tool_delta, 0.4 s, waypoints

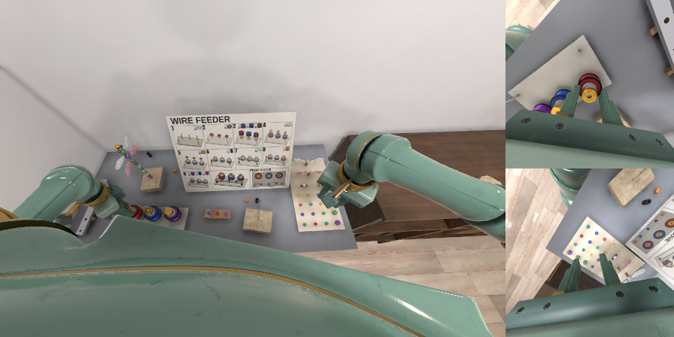R 215 447 170, 0 100 0, -80 0 60, 36. L -433 567 177, 0 100 0, -67 0 75, 36. Base. Head 12 59. Camera 640, 0 86 52, 100 0 0

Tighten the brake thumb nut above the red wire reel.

R500500500500500500499 L499500501500500402500 B500500500 E500500
